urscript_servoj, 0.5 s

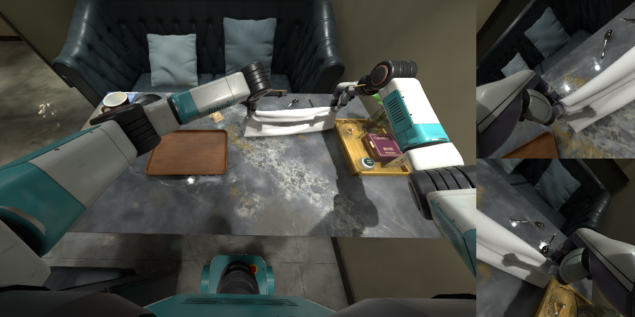R joints 41 39 -18 73 44 -67 -1, 641 -384 123, -1 1 -100, 100 8 -1, 0, tips 16 40 121, 23 56 121, 6 55 123, -8 29 64, -17 31 57. L joints 64 11 -73 81 26 -81 69, 608 -43 123, -1 0 -100, -100 -8 1, 0, tips 18 -43 120, 24 -56 122, 6 -53 122, -8 -29 64, -17 -31 57. Torso joints 409. Camera 115 1 563, 53 1 -85, 2 -100 0
servoj([0.7090, 0.6774, -0.3149, 1.2796, 0.7686, -1.1694, -0.0245]) # right
rq_move(255) # right
set_thumb([0.016, 0.040, 0.121]) # right
set_index([0.023, 0.056, 0.121]) # right
set_middle([0.006, 0.055, 0.123]) # right
set_ring([-0.008, 0.029, 0.064]) # right
set_little([-0.017, 0.031, 0.057]) # right
servoj([1.1148, 0.2002, -1.2763, 1.4112, 0.4487, -1.4187, 1.2128]) # left
rq_move(255) # left
set_thumb([0.018, -0.043, 0.120]) # left
set_index([0.024, -0.056, 0.122]) # left
set_middle([0.006, -0.053, 0.122]) # left
set_ring([-0.008, -0.029, 0.064]) # left
set_little([-0.017, -0.031, 0.057]) # left
set_torso([0.409])

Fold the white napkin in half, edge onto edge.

servoj([0.8512, 0.6175, -0.3508, 1.1292, 0.7505, -1.1765, -0.0752]) # right
set_thumb([0.016, 0.052, 0.117]) # right
set_index([0.022, 0.049, 0.119]) # right
set_middle([0.005, 0.049, 0.120]) # right
set_ring([-0.008, 0.029, 0.063]) # right
set_little([-0.016, 0.031, 0.057]) # right
servoj([1.1710, 0.1657, -1.2422, 1.2914, 0.4916, -1.3789, 1.1355]) # left
set_thumb([0.017, -0.052, 0.117]) # left
set_index([0.022, -0.049, 0.120]) # left
set_middle([0.006, -0.047, 0.119]) # left
set_ring([-0.008, -0.029, 0.063]) # left
